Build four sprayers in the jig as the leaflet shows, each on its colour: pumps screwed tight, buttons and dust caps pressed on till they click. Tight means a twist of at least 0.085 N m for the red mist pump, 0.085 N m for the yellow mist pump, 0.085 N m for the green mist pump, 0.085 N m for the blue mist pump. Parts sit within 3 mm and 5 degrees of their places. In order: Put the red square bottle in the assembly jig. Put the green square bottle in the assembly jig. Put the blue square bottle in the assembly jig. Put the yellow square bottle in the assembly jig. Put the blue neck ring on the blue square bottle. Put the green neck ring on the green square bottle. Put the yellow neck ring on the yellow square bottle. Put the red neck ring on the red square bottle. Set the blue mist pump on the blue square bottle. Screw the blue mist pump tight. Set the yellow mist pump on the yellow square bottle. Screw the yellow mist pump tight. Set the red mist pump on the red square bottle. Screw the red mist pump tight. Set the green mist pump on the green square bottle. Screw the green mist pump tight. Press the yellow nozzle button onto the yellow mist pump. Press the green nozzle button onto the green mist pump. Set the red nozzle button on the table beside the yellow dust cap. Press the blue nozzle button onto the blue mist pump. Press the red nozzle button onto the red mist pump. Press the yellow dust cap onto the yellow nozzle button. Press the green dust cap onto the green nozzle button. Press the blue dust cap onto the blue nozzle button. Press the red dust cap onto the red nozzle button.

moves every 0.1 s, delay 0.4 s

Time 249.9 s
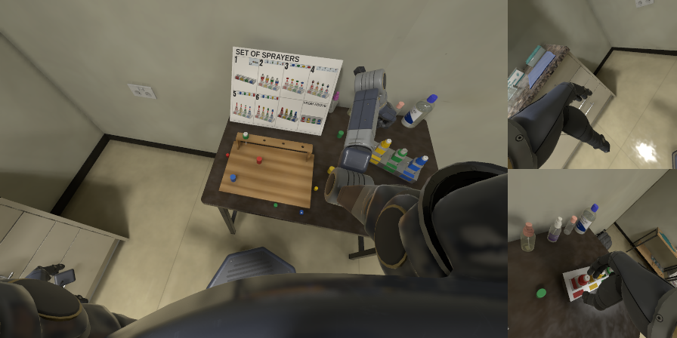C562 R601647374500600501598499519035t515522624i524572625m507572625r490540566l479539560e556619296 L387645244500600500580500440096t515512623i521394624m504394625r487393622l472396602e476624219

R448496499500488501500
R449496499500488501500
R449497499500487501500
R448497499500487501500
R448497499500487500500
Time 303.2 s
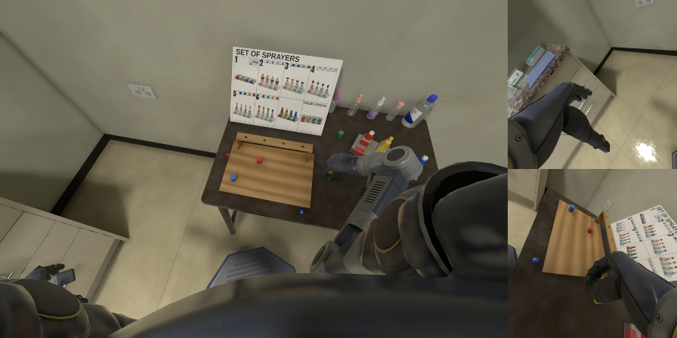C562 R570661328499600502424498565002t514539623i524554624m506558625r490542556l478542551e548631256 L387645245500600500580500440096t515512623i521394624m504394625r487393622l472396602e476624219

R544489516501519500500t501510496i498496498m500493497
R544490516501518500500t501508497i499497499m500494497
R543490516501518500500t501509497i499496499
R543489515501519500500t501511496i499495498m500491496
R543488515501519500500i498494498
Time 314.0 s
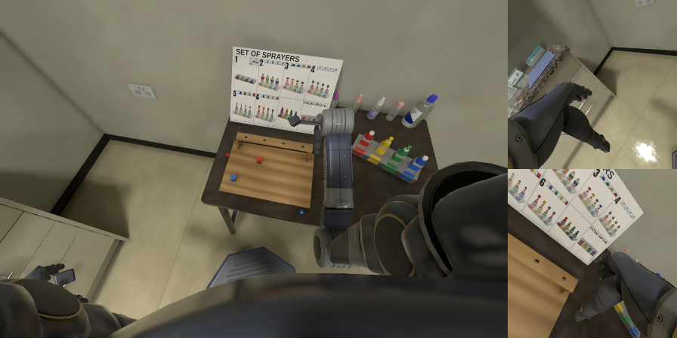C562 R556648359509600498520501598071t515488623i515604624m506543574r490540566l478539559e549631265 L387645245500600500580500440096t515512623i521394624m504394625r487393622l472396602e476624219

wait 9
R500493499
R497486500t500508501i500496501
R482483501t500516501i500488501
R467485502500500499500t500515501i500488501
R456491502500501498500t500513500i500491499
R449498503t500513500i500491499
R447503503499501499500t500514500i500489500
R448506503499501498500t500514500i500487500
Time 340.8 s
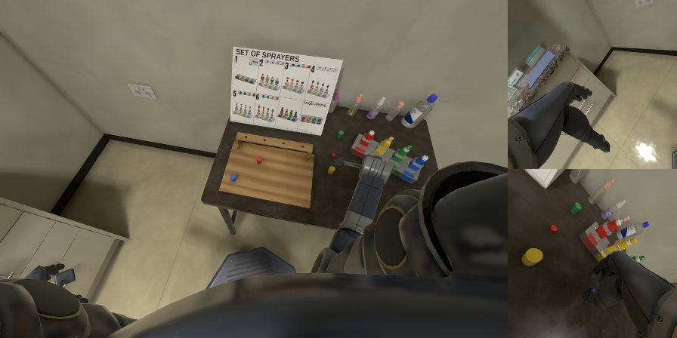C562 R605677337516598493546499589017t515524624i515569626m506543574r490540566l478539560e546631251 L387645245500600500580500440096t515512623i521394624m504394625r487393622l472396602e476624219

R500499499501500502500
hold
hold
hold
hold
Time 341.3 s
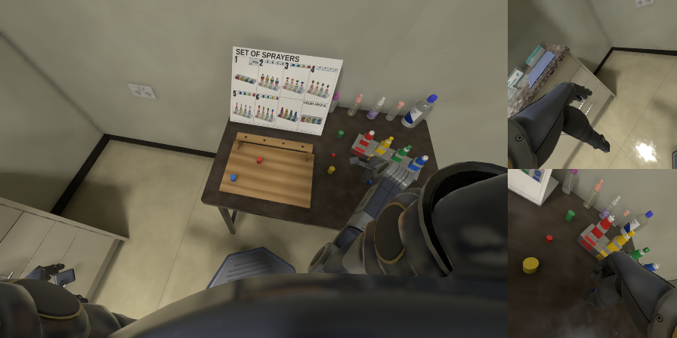C562 R605677337500600500548500588017t515524624i515569626m506543574r490540566l478539560e546631253 L387645245500600500580500440096t515512623i521394624m504394625r487393622l472396602e475624219

hold
R499500499
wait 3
Rt500499500i500502500m500500501
Rt500492502i501511502m499501512
Rt500479502i503523502m499513534
Rt500469500i505527500m498542548
Rt500471497i505524497m500555539
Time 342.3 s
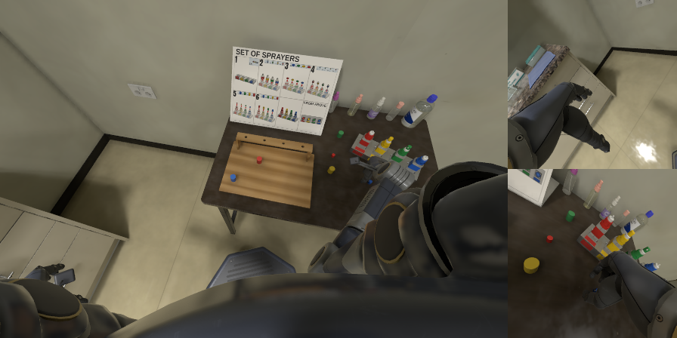C562 R605677337500600501547500588017t515524624i515569626m506543574r490540566l478539560e546631253 L387645245500600500580500440096t515512623i521394624m504394625r487393622l472396602e475624219

Ri506516496m501549518
Ri504509498m502528502
Rm501512499
hold
R502499498500501501500t500508501i500491501m500495500
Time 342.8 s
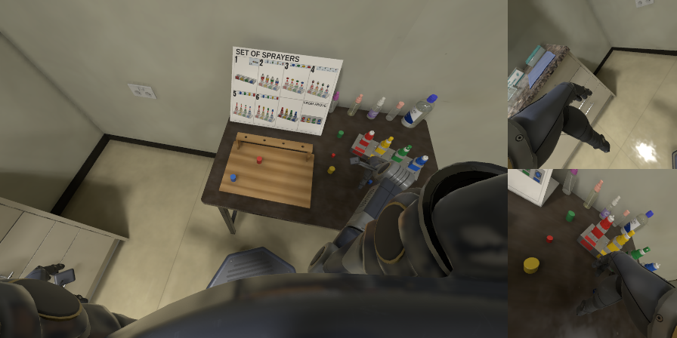C562 R605677337500600501547500588093t515490624i521602625m505594626r490540566l478539560e546631253 L387645245500600500580500440096t515512623i521394624m504394625r487393622l472396602e475624219

R505499496500502501500t500510501m500495500
R510499494500504500500t500514501i500486501m500488500
R516498493500506500500t500513500i500488500m500488500
R516498493500506500500t500513500i500488500m500488500
R512499494500504500500t500514500i500489500m500488500
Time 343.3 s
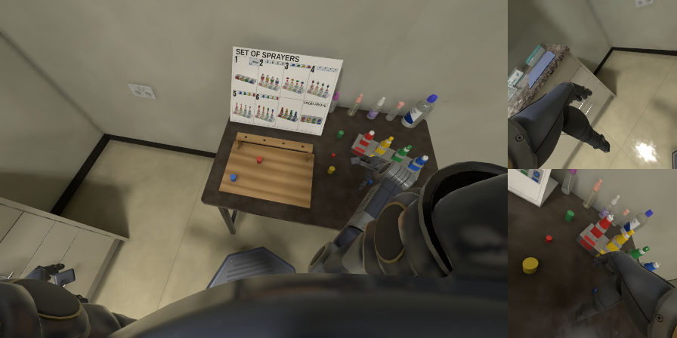C562 R606677336499600501549500587091t515494624i524598625m506601625r490540566l478539560e546631253 L387645245500600500580500440096t515512623i521394624m504394625r487393622l472396602e475624219

R507499497500502500500t500514500i500488500m500488500
R503499499t500513500i500488500m500488500
Rt500510500i500488500m500488500
Rt500509500i500490500m500488500
Rt500502500i500495500m500495500
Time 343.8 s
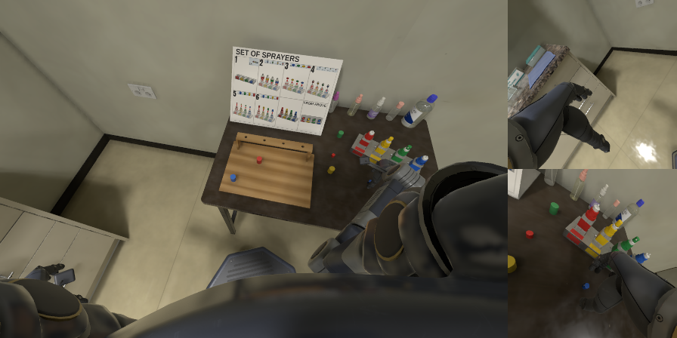C562 R613676333499600501556500583053t515514624i524581625m506583625r490540566l478539560e546631256 L387645245500600500580500440096t515512623i521394624m504394625r487393622l472396602e475624219

Rt500502500i500496500m500495500
hold
R500502499t500502500i500499500m500496500
R500506498t501507499i499496499m500497499
R500509497t501516496i499493498m500493497r500500497l501500497
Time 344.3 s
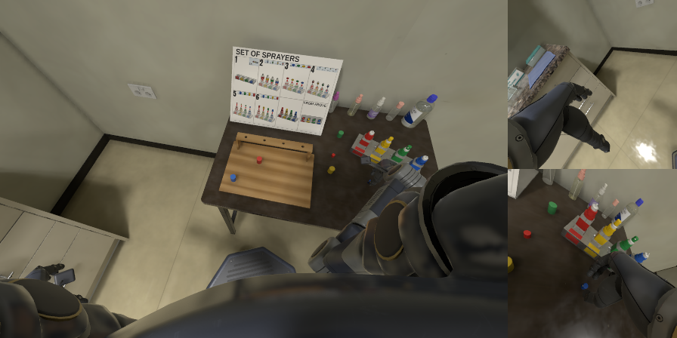C562 R613676333499600501556500583029t515525624i524568625m506570625r490540566l478539560e546631256 L387645245500600500580500440096t515512623i521394624m504394625r487393622l472396602e475624219

R500511498t500501500i500501500m501500500r500501500l501500500
R500510499m500502501r500500501
R500507499r500500502l500500502
R500504499t500502501i500496501m500496501
R500502499i500490500m500495500
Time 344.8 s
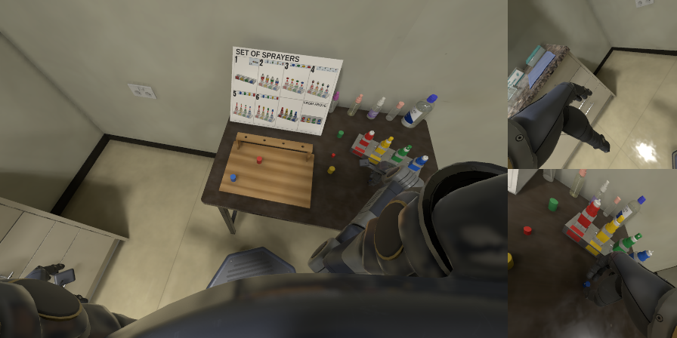C562 R613680333499600500556500583012t516536622i523562624m506563624r490540564l479539558e546631255 L387645245500600500580500440096t515512623i521394624m504394625r487393622l472396602e475624219

Rt500505500i500494500m500495500
Rt500505500i500493500m500494500
Rt500504499i500497499m500498499
Rt501513495i499492497m500494497r500500498l500500498
Rt502522492i498488495m499490495r500500497l501500497
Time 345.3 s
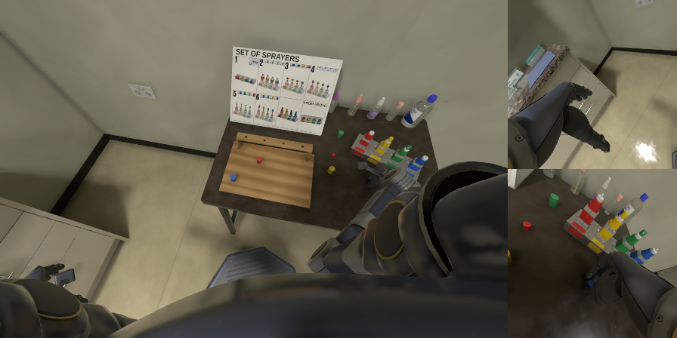C562 R613682333499600501556500583013t515533625i524559626m506562625r490540566l479539560e546631255 L387645245500600500580500440096t515512623i521394624m504394625r487393622l472396602e476624219

Rt502522491i498488495m499489495
Rt502513496i498492498m500493498r500500497l501501497
R500497499t502513495i498492497m500492496r500500497
R499492500t502514495l500500498
R502481501500499499500r500500497l500500498
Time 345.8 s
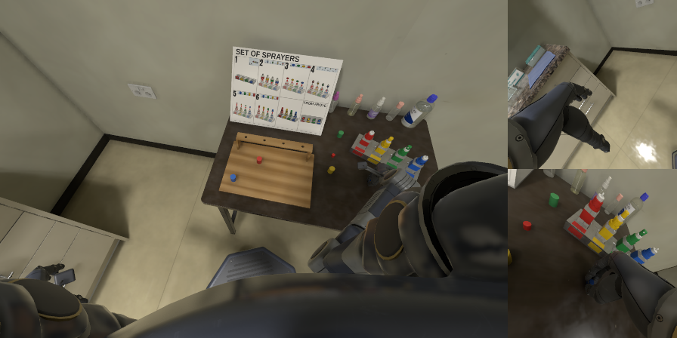C562 R613683333499600501556500583002t515539623i524555625m506558624r490540564l479539557e546631255 L387645245500600500580500440096t515512623i521394624m504394625r487393622l472396602e475624219

R506469502501498499500m500492497l500500498
R513462504501497500500
R522460507501496500500t501514495i498493498r500501497l500501498
R531463509501495499500
R537468510501495499500
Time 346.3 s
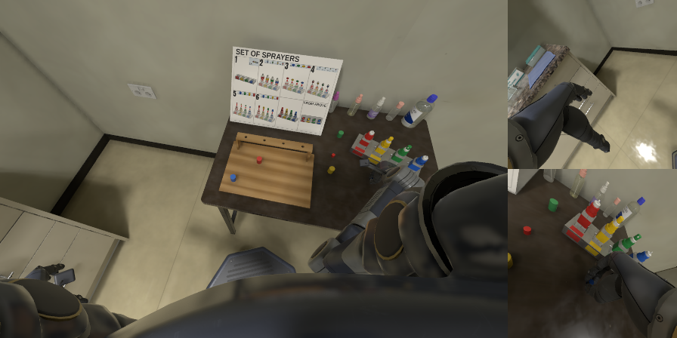C562 R614675333500600501555499584003t515538623i524555625m506558624r490540560l479540554e546631257 L387645245500600500580500440096t515512623i521394624m504394625r487393622l472396602e475624219

R541472510502495500500t501513495m499492496r499501499l500501499
R543474510502495499500t501512496i498493497l500501499
R544477511501496499500r500501499
R543482512501496499500i498494498m500493497r500502499
R537490510502496499500
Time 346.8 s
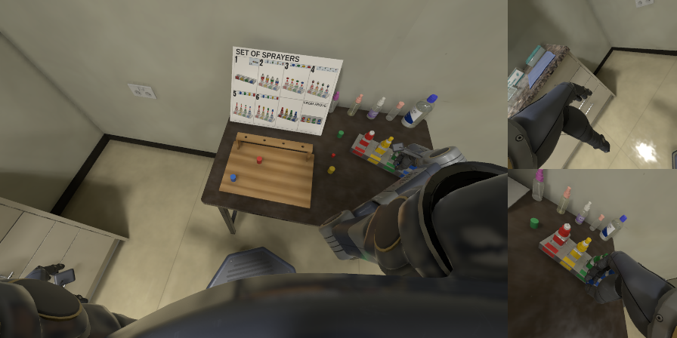C562 R632656339500600504547497588003t515538623i524555625m507558625r490541557l478541552e558627277 L387645245500600500580500440096t515512623i521394624m504394625r487393622l472396602e475624219

R527500507
R515507504
R505509501500500499500t501511496
R499507500t501510497i498494498m499494497
R498503499t501509497i498495498
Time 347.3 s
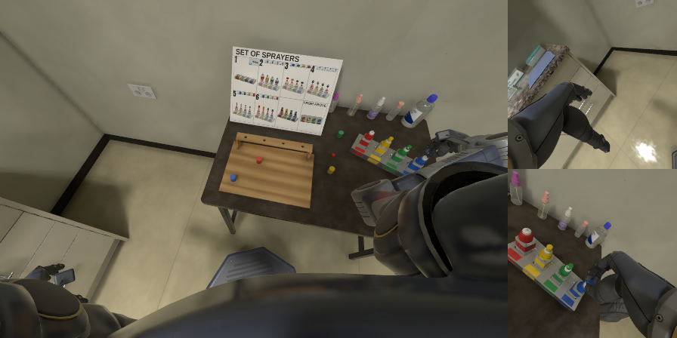C562 R653649345500600506540495591003t515538624i524555626m506558625r490543556l478542551e575617290 L387645245500600500580500440096t515512623i521394624m504394625r487393622l472396602e475624219

Rm500494497
Ri499495498
Rt501510497i499494498
Rt501511496
hold
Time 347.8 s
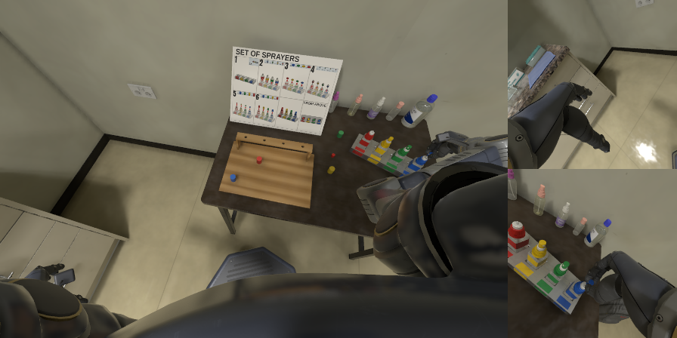C562 R655652345501600506540494591004t515538624i523555626m506557624r490543556l478542551e576617290 L387645245500600500580500440096t515512623i521394624m504394625r487393622l472396602e475624219

R499498499
hold
hold
hold
hold
